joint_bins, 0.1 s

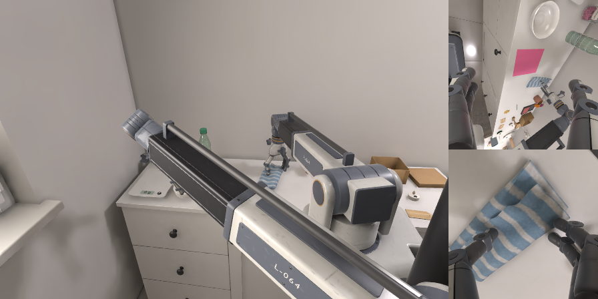R joints 74 85 149 1 -85 68, 217 -713 818, 2 1 -100, -79 -62 -2, 74, tips 0 -45 146, 12 50 146, -12 44 147. L joints -35 102 232 33 -92 139, 521 -327 1039, -21 -52 -83, 23 -85 47, 126, tips 0 75 145, 12 -74 147, -12 -74 147. Torso joints 601. Camera 242 363 1478, 18 -87 -46, -98 -18 -5

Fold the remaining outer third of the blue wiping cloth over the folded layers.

128 128 127 128 128 128 162 128 127 128 128 129 128 128 130 128 128 128 128 128 128 128 255 128 128 128 128 128 128 128 128 128 128
